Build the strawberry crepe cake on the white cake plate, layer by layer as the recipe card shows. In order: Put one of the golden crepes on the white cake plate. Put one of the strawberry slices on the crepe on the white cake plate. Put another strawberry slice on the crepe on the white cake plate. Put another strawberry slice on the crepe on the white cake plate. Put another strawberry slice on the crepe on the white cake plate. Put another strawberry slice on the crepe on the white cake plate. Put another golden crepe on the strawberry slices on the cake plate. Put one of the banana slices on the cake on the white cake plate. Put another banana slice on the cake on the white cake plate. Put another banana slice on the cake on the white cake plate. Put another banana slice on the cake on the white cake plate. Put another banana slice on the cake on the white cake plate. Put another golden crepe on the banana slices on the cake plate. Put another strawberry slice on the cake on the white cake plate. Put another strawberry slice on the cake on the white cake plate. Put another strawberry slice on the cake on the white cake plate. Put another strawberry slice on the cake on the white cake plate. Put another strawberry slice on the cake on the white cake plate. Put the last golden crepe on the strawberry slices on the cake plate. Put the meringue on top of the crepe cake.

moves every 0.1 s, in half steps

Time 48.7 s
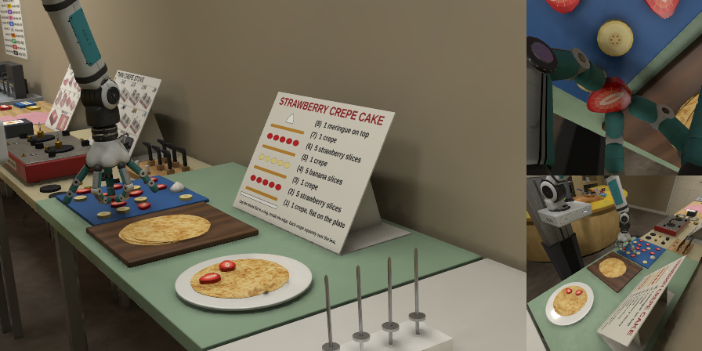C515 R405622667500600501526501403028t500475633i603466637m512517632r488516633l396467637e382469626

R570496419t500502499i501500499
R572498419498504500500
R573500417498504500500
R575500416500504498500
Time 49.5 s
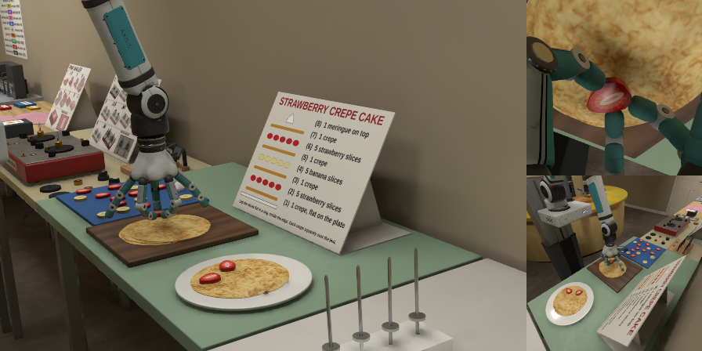C515 R437622632500600500520500402028t500475633i604466636m512517632r488516633l395466636e402467606

R573496417500504498500
R573496417499504498500
R573498417498504500500
R572500419500506500500
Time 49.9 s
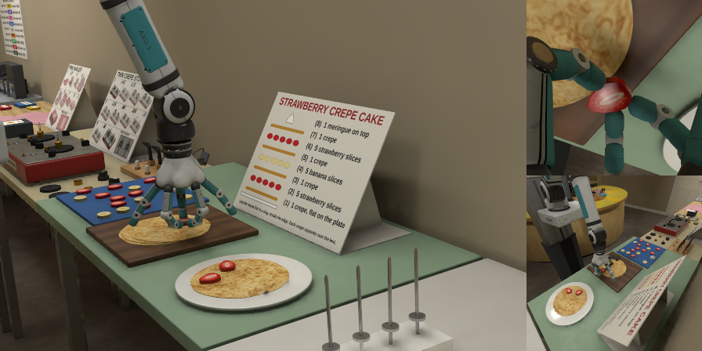C515 R453622614500600500516500401028t500475633i604466636m512517632r488516633l395466636e410469594

R574500420
R572498419499504498500
R572498419499504498500
R570500419498504500500
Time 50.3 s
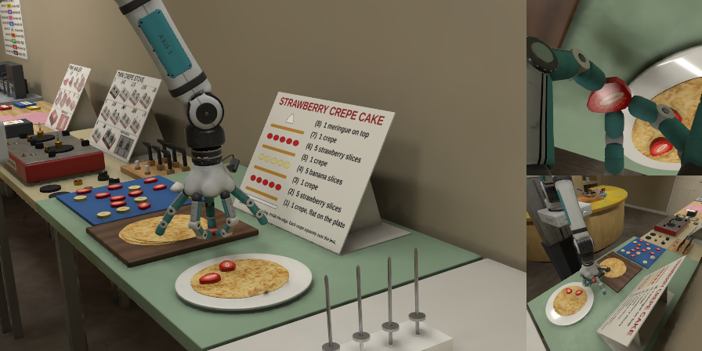C515 R469622597500600501513501401028t500475633i604466636m512517632r488516633l395466636e417473583

R570500419498504500500
R567502422500504500500
R561508431500504498500
R550520443499504498500
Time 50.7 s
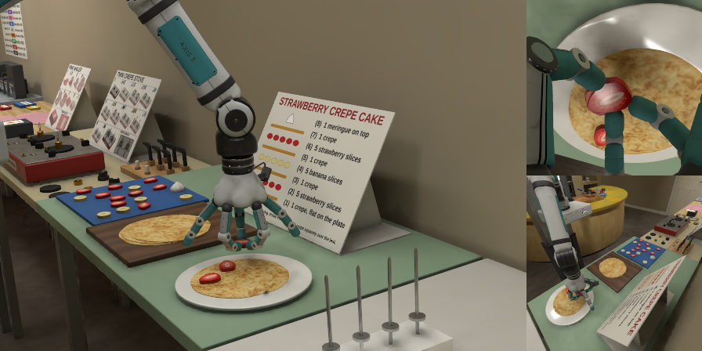C515 R484623580500600501510501401028t500475633i604466636m512517632r488516633l395466636e423479574

R538530456
R523532473
R510528486
R501516496
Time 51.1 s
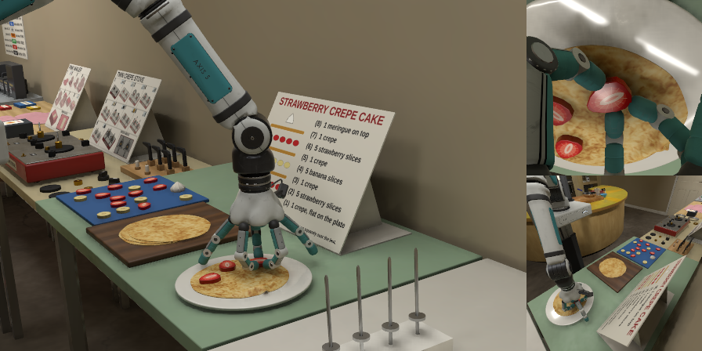C515 R490630573500600500509500400028t500475633i604466636m512517632r488516633l395466636e427487570

hold
hold
hold
hold
R498498501
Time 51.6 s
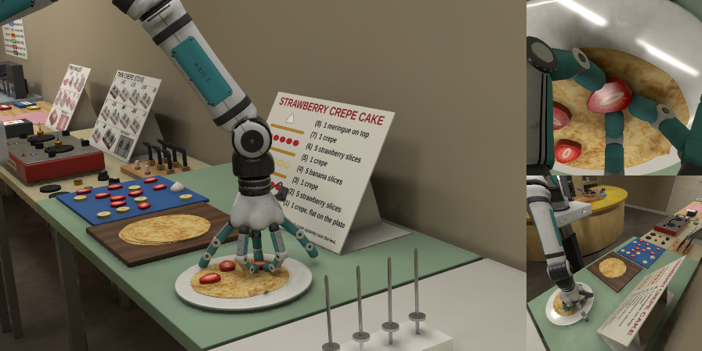C515 R490631573500600500509500400028t500475633i604466636m512517632r488516633l395466636e428487570

R497498503
hold
hold
hold
Ri502499499m499500500r500500499l499499499
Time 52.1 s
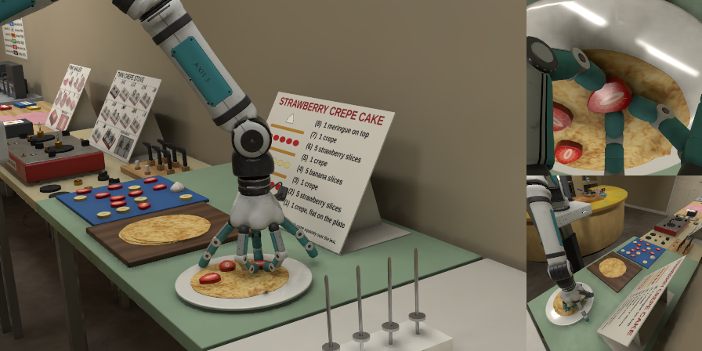C515 R490631574500600500509500400028t500475633i604466636m512517632r488516633l395466636e428487571

R498500500t500497501i504498497m503504501r497504501l496498497
R498498500t500493501i506498495m507509502r493509502l493498494
R498492501t500492500i506498495m508510502r492510502l493498494
R493480504t500494501l496499496
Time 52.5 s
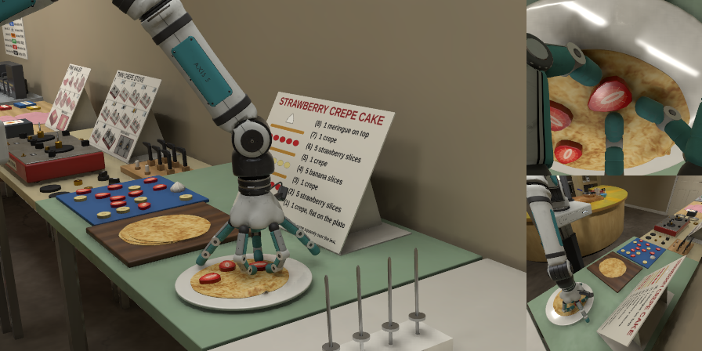C515 R490630574500600500509500400044t500469634i610464631m517524634r483523634l389464631e427487571

R486470515r497504501
R467470539500498500500m501501500
R446476565
R436484581500496500500
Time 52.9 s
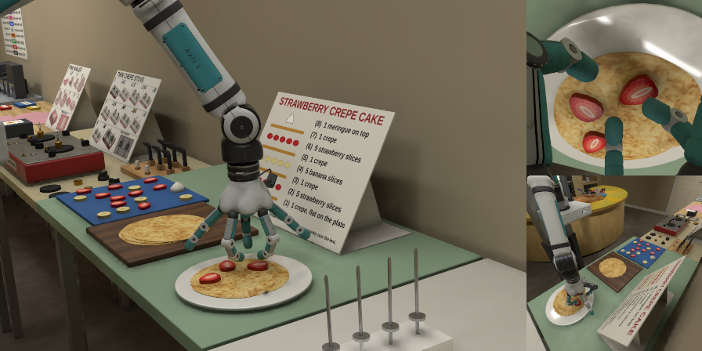C515 R484625582501600500510500400052t500466635i613463629m520527635r480527635l388464629e423480575

R433492586
R431496586502496500500
R429498583
R429498583500496502500
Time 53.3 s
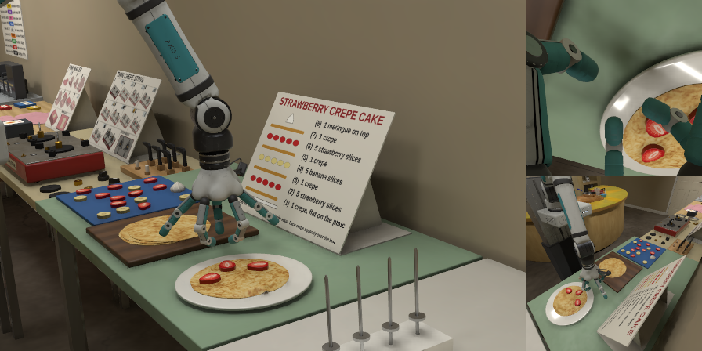C515 R471624599501600500513500401052t500466635i613463629m520527635r480527635l387464629e417474586

R429500583
R429498583502496500500
R430498581
R431498584502496500500
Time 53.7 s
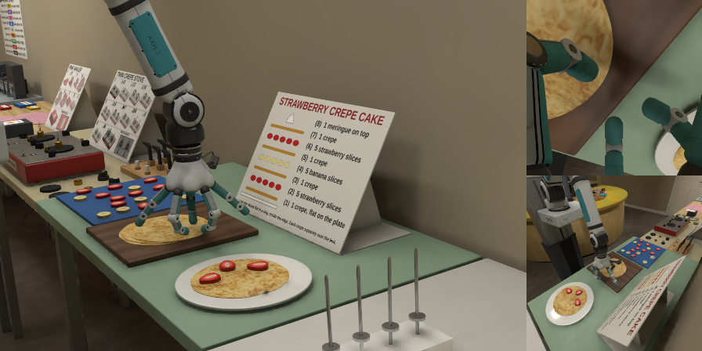C515 R456624617500600500515500401052t500466635i613463629m520527635r480527635l387464629e411472598

R431500586
R431500584500496500500
R431498584
R431496584502496500500
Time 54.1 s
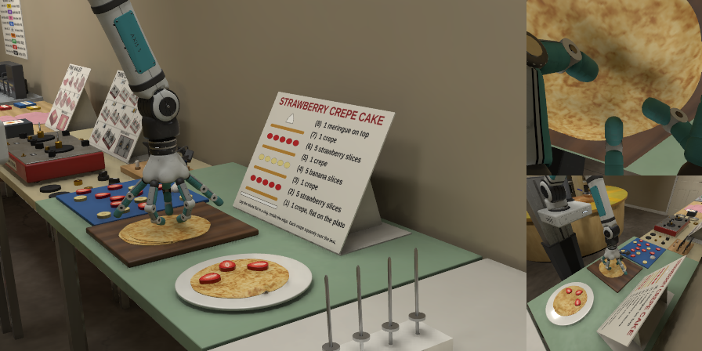C515 R439624638501600500518499402052t500466635i613463629m520527635r480527635l387464629e402471610

R431496584501496502500
R433498584
R434500582502498500500
R434500582502496500500
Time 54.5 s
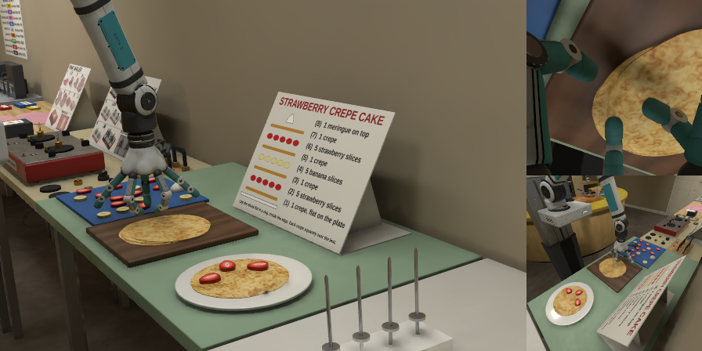C515 R424624657500600500520500402052t500466635i613463629m520527635r480527635l387464629e393472620

R434498582502496500500
R433498584502496500500
R433496584502496500500
R432498582
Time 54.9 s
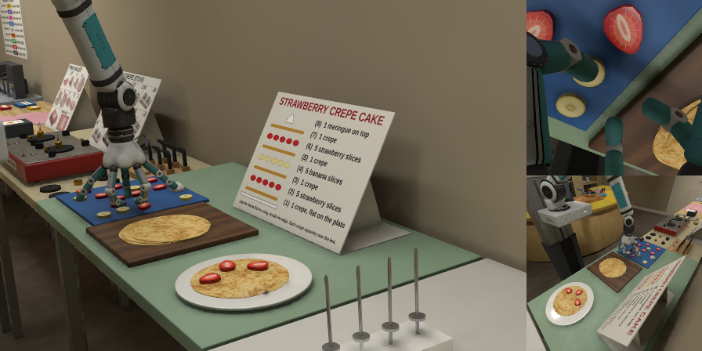C515 R410624676501600500523500403052t500466635i613463629m520527635r480527635l387464629e383474629

R432498582500496502500
R432498582
R432498582502496500500
R432498582
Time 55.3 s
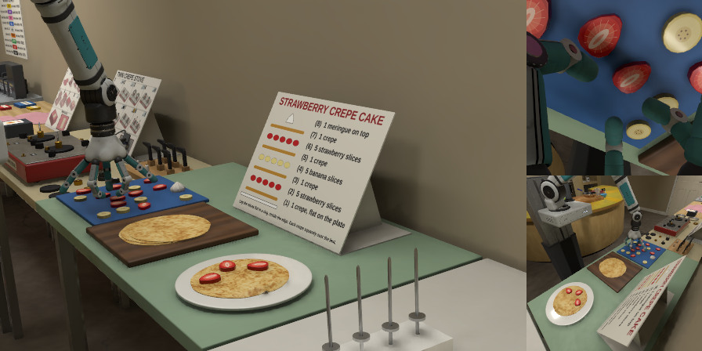C515 R395624694500600499525499403052t500466635i613463629m520527635r480527635l387464629e374479637

R433498584502496500500
R433498584
R434500582502496500500
R437502577
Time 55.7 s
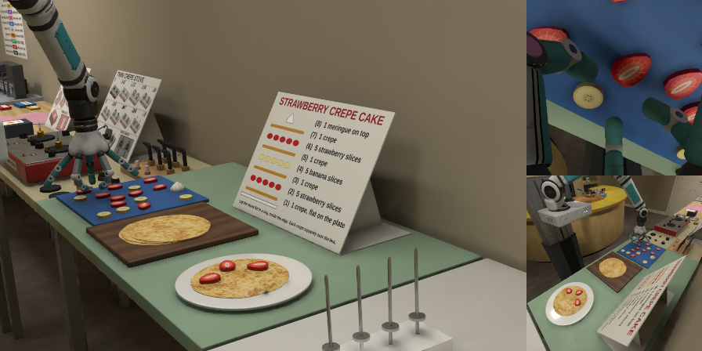C515 R382624711500600500527500404052t500466635i613463629m520527635r480527635l387464629e365487645

R443506568
R459512547502498500500
R477518525
R492510508
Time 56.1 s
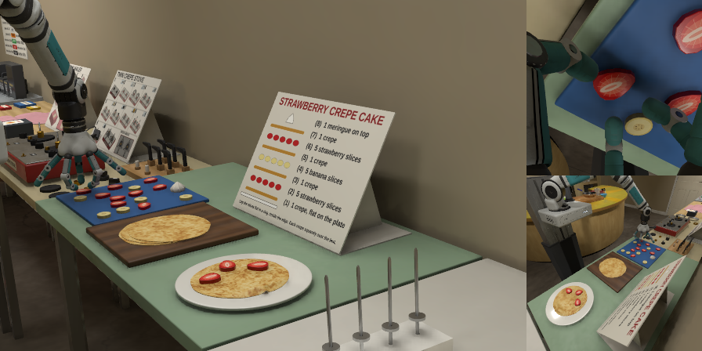C515 R371628725501600500529500404052t500466635i613463629m520527635r480527635l387464629e360496649

R498502500
hold
hold
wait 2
R503496497
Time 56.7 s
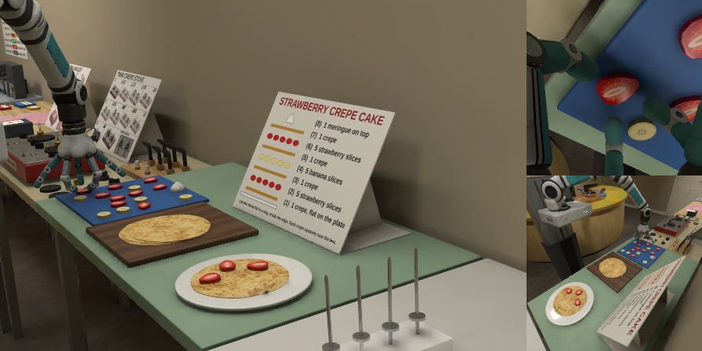C515 R371628725500600501529500404052t500466635i613463629m520527635r480527635l387464629e360497649

R503496495
hold
hold
hold
R499514496t500505498m498497498r502498498
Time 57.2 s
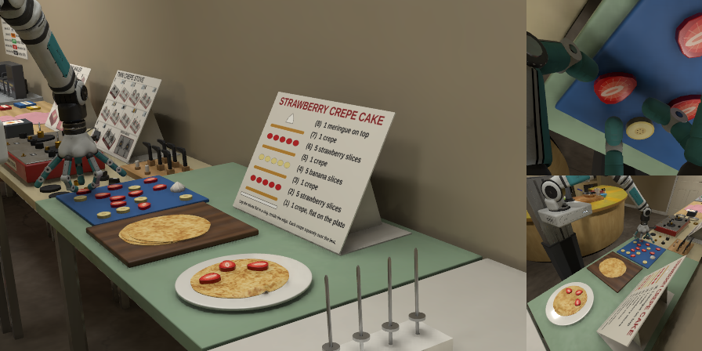C515 R371628725500600501529501404052t500466635i613463629m520527635r480527635l387464629e360496649

R498528493t500506498m497496498r503496498
R498522493
R499506496m498497499r502497499
R500500498500500500500m497496500r503496500
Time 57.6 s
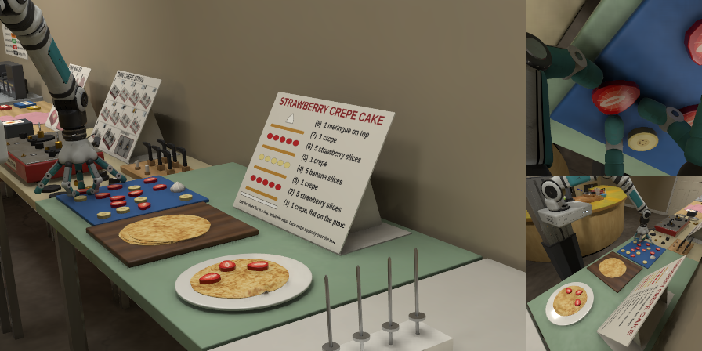C515 R371632724500600501529500404042t500472633i613463629m517524633r483523633l387464629e360499650

Rm497496500r503496500
Rm497496500r503496500
Rt500504500m497496500r503496500
R499498496t500505500m497496500r503496500
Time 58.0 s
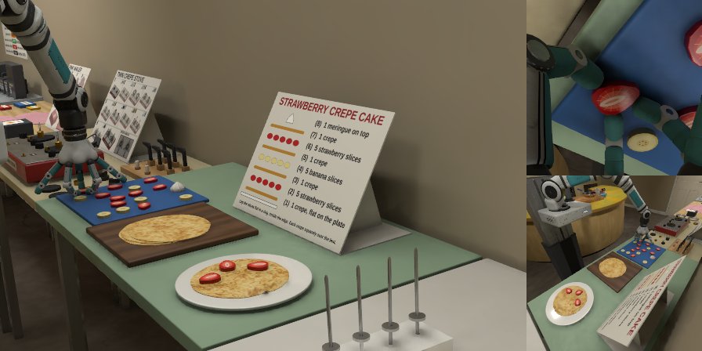C515 R371632724500600500529500404033t500473632i613463629m514519632r486519632l387464629e360500650

Rt500505500m497496500r503496500
Rt500499500m499500500r501500500
Rt500501499i498501501m499499499r501499499l502500502
R500494498t500502498i496501503l503501503
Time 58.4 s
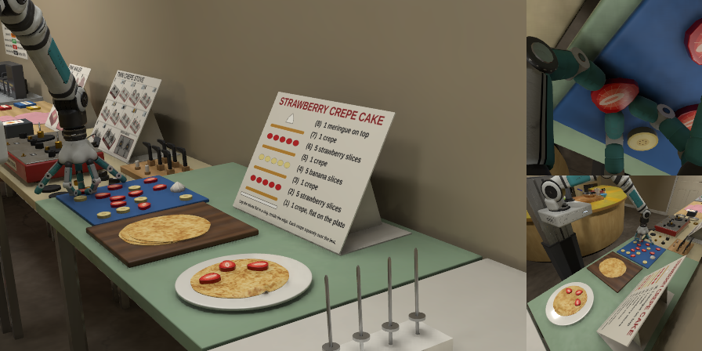C515 R371632724500600500529500404029t500474633i612464630m513517633r488517633l388464629e360499650

R500488498t500503499i494502505m499498499r501498499l504501504
R500480498l506502505
R501476496i496501503l506502505
R504466491i495502504l505502504
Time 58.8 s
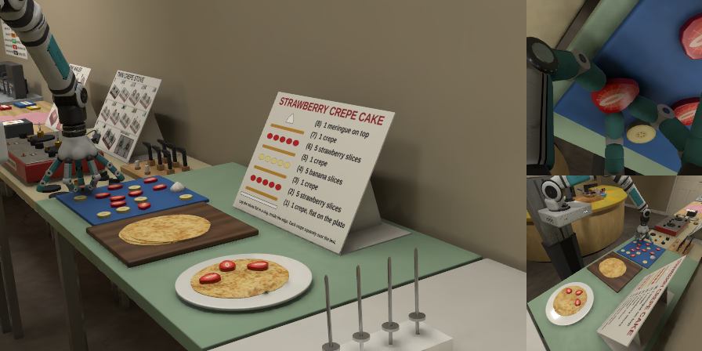C515 R371629724500600500529500404029t500475633i606465635m512517633r488517633l394465635e360497649

R508458484l505502503
R508464484
R508476485
R504488491
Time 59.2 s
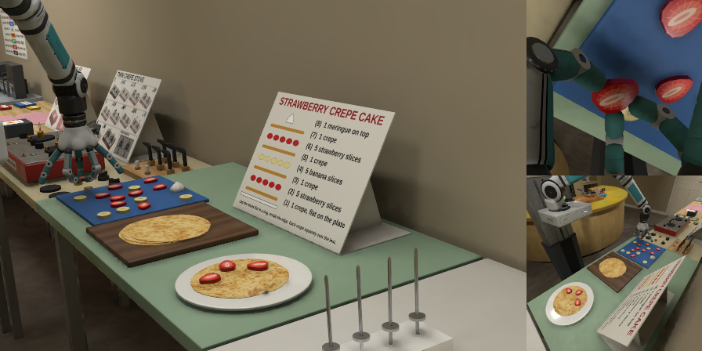C515 R373622721500600501529501404029t500475633i602467638m512517633r488517633l399467638e361490647

hold
R499498498
hold
R501498496
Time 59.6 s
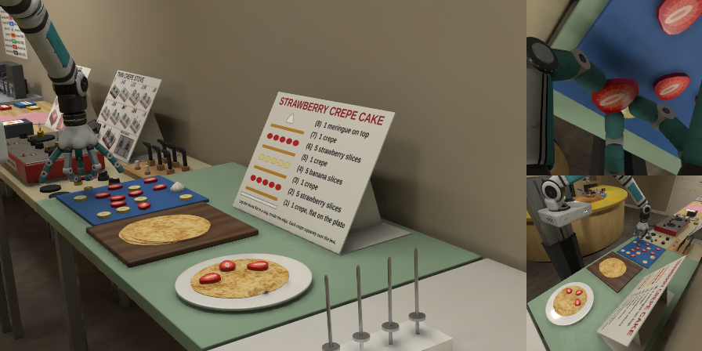C515 R373622721500600500529500404029t500475633i602467638m512517633r488517633l399467638e361490646

R508498484r500498499
R519496468l499499500
R535496443500502500500i501500499l498499499
R549498422500504500500i501499499
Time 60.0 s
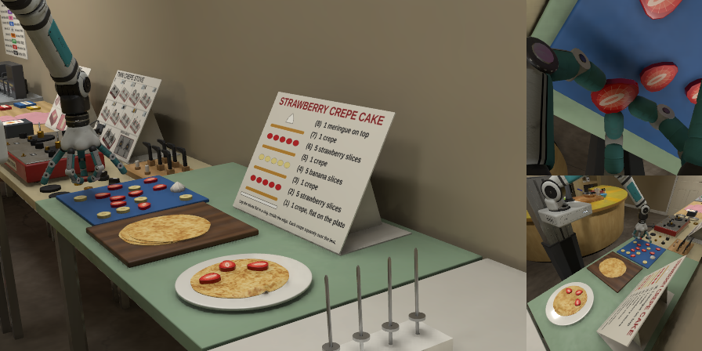C515 R377622715500600500529500404029t500475633i602467638m512517633r487517633l397466637e363486644

R556498409i502499499l499500499
R557498405500504500500t500502499m500499499l499500499
R557498405i501500499l498500499
R557498405498504500500i501500499
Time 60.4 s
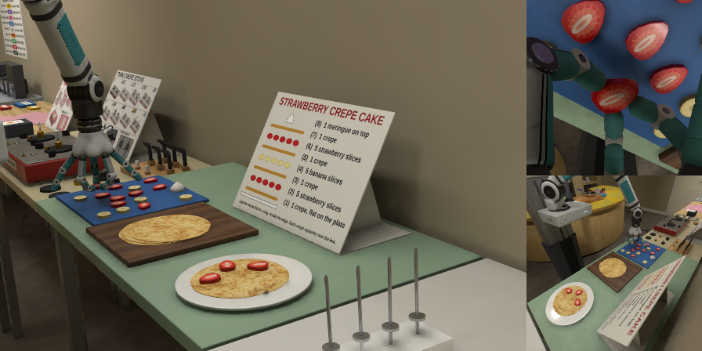C515 R388622697500600501526501403029t500475633i605466636m513517632r487517633l396466636e371477637

R558498403i501500499
R557498405500504500500
R557498405
R557500405498502500500
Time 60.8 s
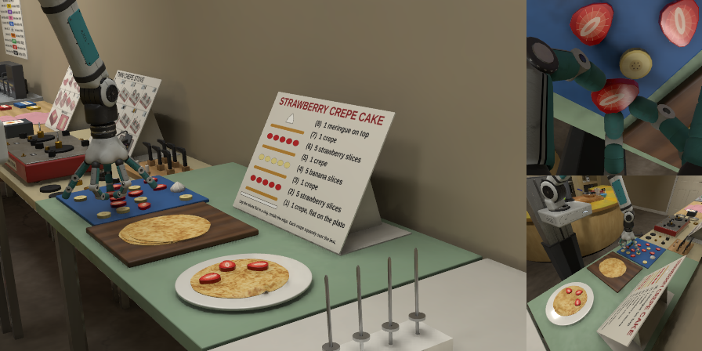C515 R402622675500600501524501403029t500475633i605466636m513517632r487517633l395466636e379471629

R557500405498504500500
R557498405
R558498403500504500500
R558498403
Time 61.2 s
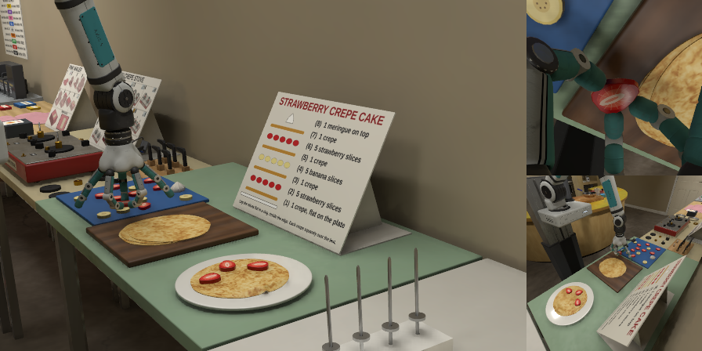C515 R415622654499600500521501402029t500475633i605466636m513517632r487517633l395466636e389467619

R559498406498502500500
R559498406498504500500
R559498406
R557498407500504498500
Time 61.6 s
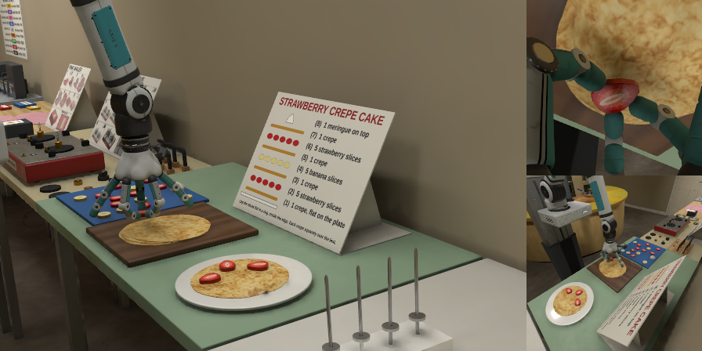C515 R428622634499600500519500402029t500475633i605466636m513517632r487517633l395466636e398466608

R557498407
R559498408498504500500
R559500406498504500500
R559500406
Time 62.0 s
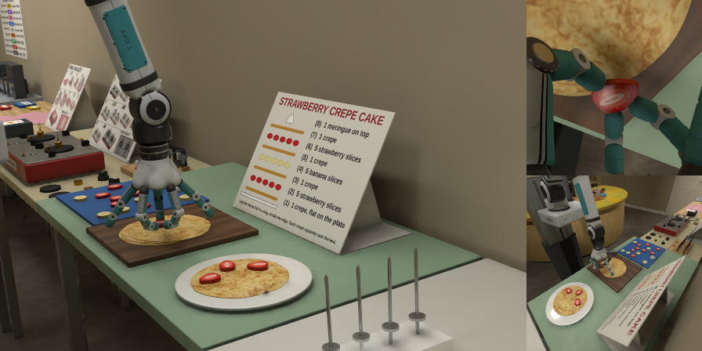C515 R440622614499600500516500401029t500475633i605466636m513517632r487517633l395466636e406465596

R559498406500504500500
R559498406
R557500405498504500500
R559500406
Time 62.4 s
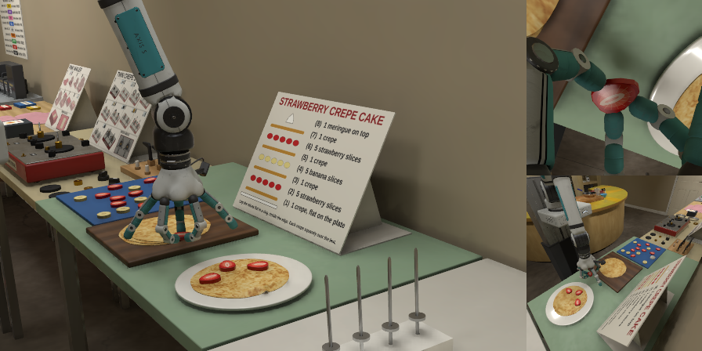C515 R453622594499600501514501401029t500475633i605466636m513517632r487517633l395466636e412467583

R559498406498504500500
R559498408
R555498407499504498500
R555500407
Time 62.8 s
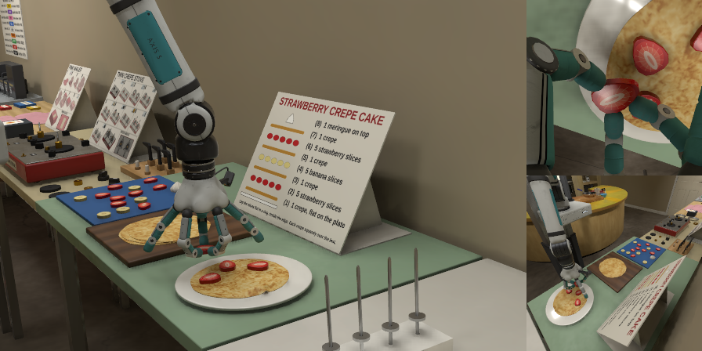C515 R466622573499600500511500401029t500475633i605466636m513517632r487517632l395466636e417470570

R551502412498502500500
R547508419500504500500
R540518432
R530528446
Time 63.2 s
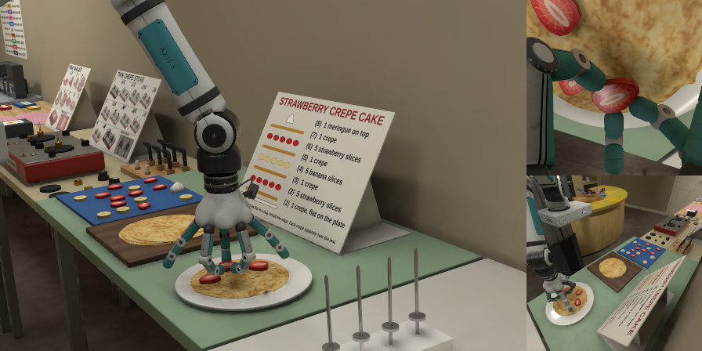C515 R477625556499600501509501400029t500475633i605466636m513517632r487517632l395466636e422477560

R519532468498500500500
R508528485
R499516496
hold
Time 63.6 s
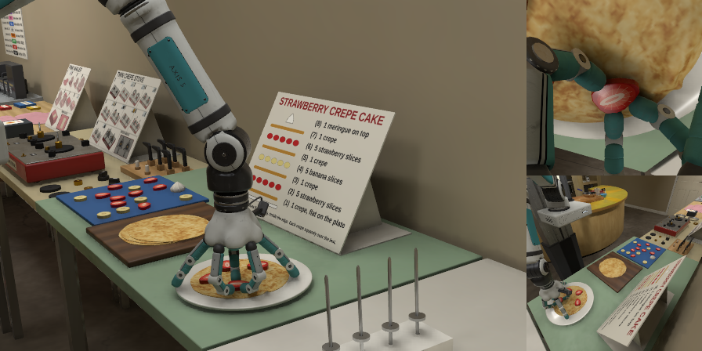C515 R480631551499600500509500400029t500475633i605466636m513517632r487517632l395466636e425483557

hold
hold
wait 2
R498498501
R495498503
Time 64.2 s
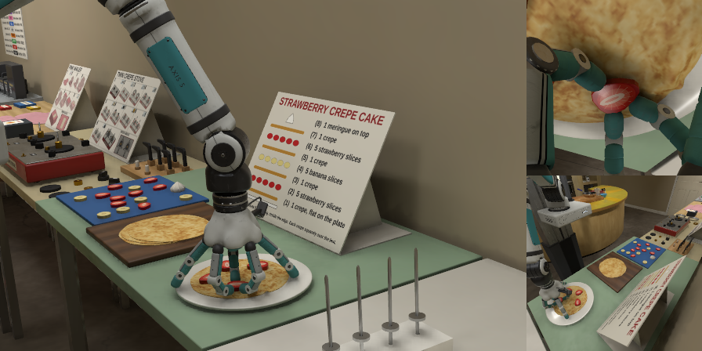C515 R480631551499600500509500400029t500475633i605466636m513517632r487517632l395466636e425483557

hold
hold
hold
R500500500t500501499i501499499m499500500r501500500l499499499
Rt500497500i504499497m503504501r497504501l496498497
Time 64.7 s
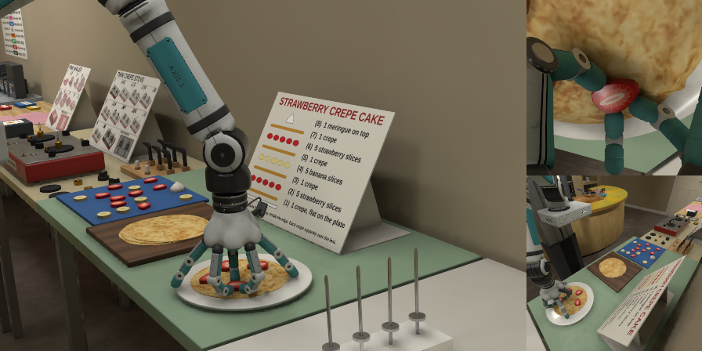C515 R480631551499600500509500400029t500475633i606466635m513517632r488517633l394466635e425483557

R498498501t500493501i507498495m506509502r494509502l493497494
R496492501t500492501i507498494m507510502r493509502
R495482505500498500500t500494502l497499497
R490472514500496500500t500497501
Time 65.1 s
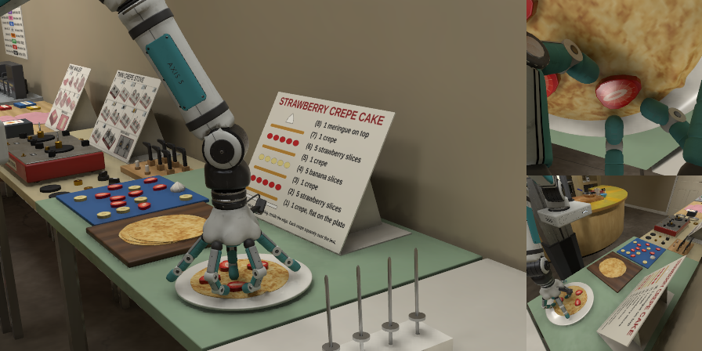C515 R479630552499600500509500400049t500467634i611464631m519526634r481526635l389464631e424481558

R475470541500492500500l498499498
R458476568500490500500l497499497
R450484584500488498500
R446490591500488500500
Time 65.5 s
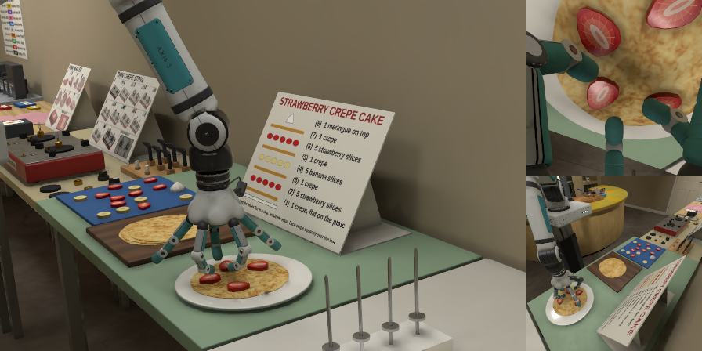C515 R471625567500600500518500402051t500466634i611464631m520528635r480527635l388463630e420474565

R443494593500488500500
R444498591502488500500
R444498591502488500500
R444498591500488500500
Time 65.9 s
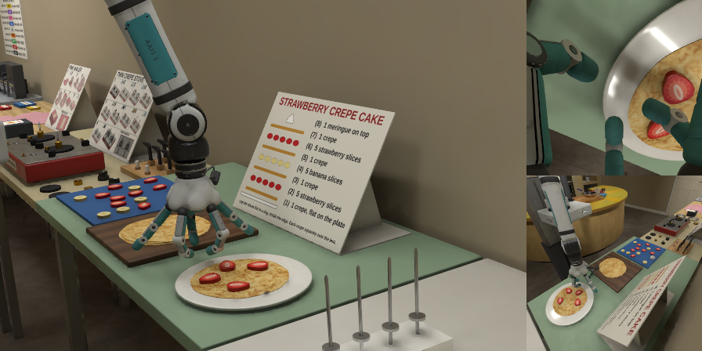C515 R459624588500600500526500404051t500466634i611464631m520528635r480527635l388463630e416470578

R444498591500488500500
R446498589502488500500
R446498589502488500500
R444500589502488500500
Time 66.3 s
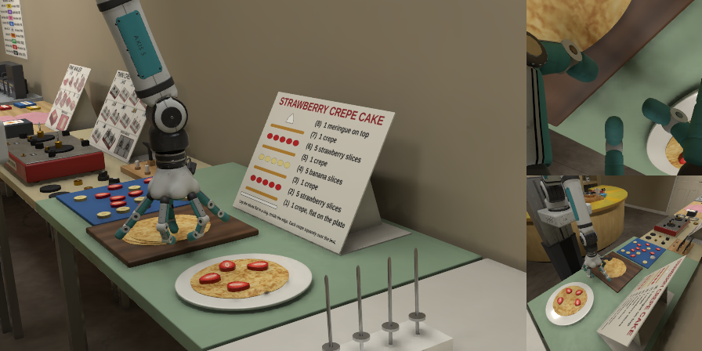C515 R449624605500600500534500406051t500466634i611464631m520528635r480527635l388463630e411468591

R446498591502488500500
R446498591501488502500
R446498591502488500500
R446498589502490500500
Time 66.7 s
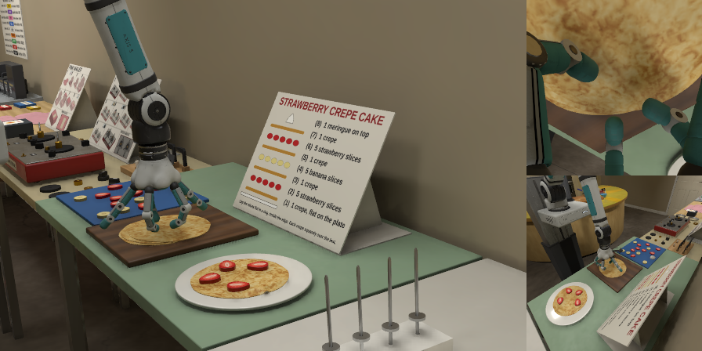C515 R436624628500600500543500410051t500466634i611464631m520528635r480527635l388463630e404468603

R447498588500490500500
R447498588500488500500
R446498589502488500500
R448496590501488502500
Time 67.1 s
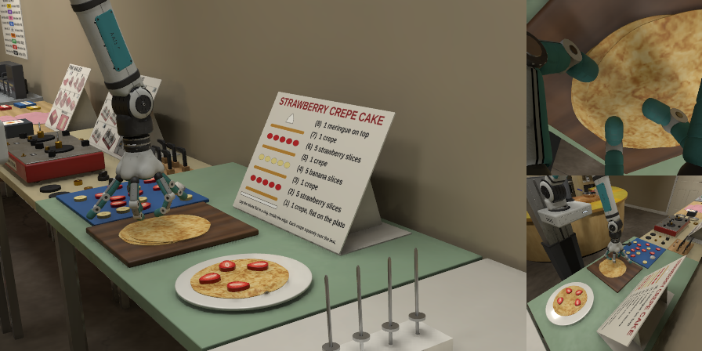C515 R424624648500600499551499414051t500466634i611464631m520528635r480527635l388463630e395469615

R446498589501488502500
R446498589502488500500
R447498588502488500500
R447500588502488500500
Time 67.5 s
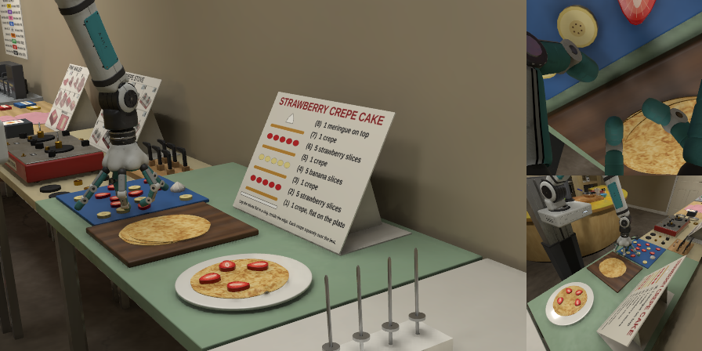C515 R412624668500600499558500419051t500466634i611464631m520528635r480527635l388463630e387472625

R447500588502488500500
R446498589502488500500
R444498589502488500500
R446496589502488500500
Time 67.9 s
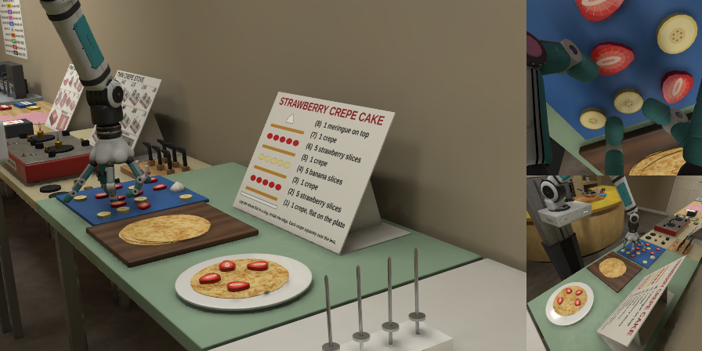C515 R400624688500600500565500424051t500466634i611464631m520528635r480527635l388463630e378477634

R447498588502488500500
R449500586502490500500
R452504583502490500500
R456508574500490502500
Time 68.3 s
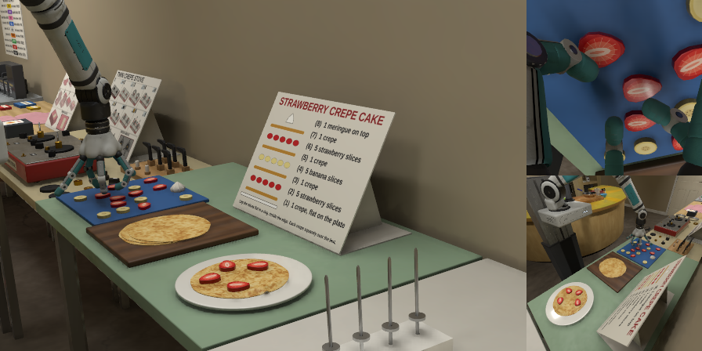C515 R390625707500600500571500430051t500466634i611464631m520528635r480527635l388463630e371484641

R469514550500494502500
R483516527502496500500
R494510509
hold
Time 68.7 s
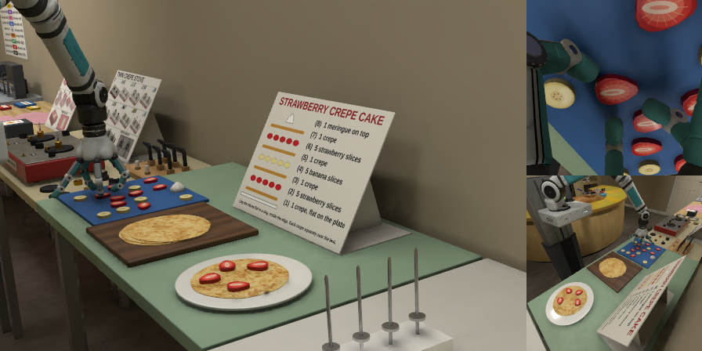C515 R386628713500600500573500432051t500466634i611464631m520528635r480527635l388463630e369491645

hold
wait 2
R501498496
R501498494
R501496494
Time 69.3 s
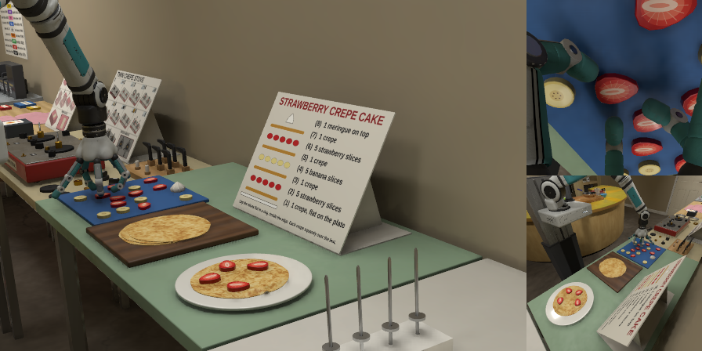C515 R386628712500600500573500432051t500466634i611464631m520528635r480527635l388463630e369491645

R501496496
hold
hold
R501516496t500504498m498497498r502498498l499500499
R503530497t500505498m497495498r503497498
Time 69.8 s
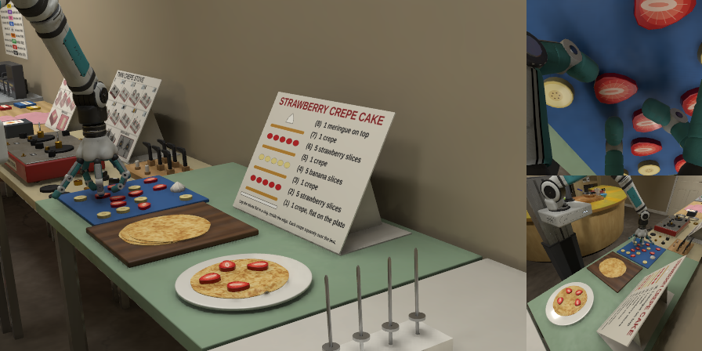C515 R387628712500600500573500432051t500466634i611464631m520528635r480527635l388463630e369491645

R503522497r503497498
Rm498497499r502497499
Rt500501500m497496500r503496500
R499500498m497496500r503496500
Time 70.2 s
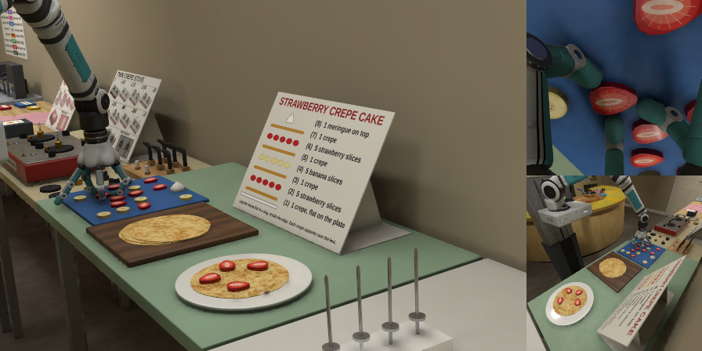C515 R387632712500600500573500432040t500471632i611464631m516522632r484523632l389464631e369493646

R499500498t500501500r503496500
Rt500503500m497496500r503496500
Rt500505500r502496500
Rm497497500r502496500
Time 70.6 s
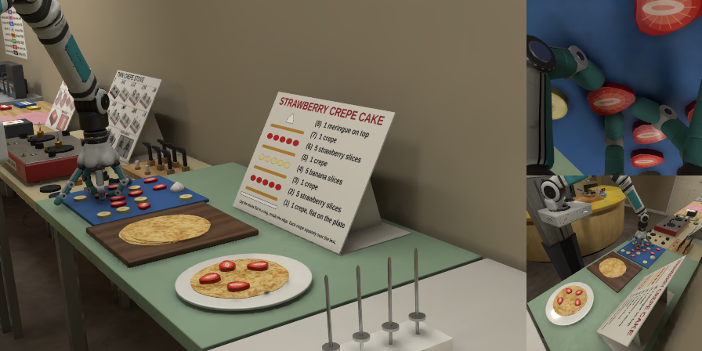C515 R387632712500600500573500432032t500473632i611464631m513518632r487518632l389464631e369494646

Rt500499500m500500501r499500500
Rt500501499i500499500m499499499r501499499l500500499
R499494496i498500502l501500501
R499488496t500503499i497501502m499499499r501498499l502501502
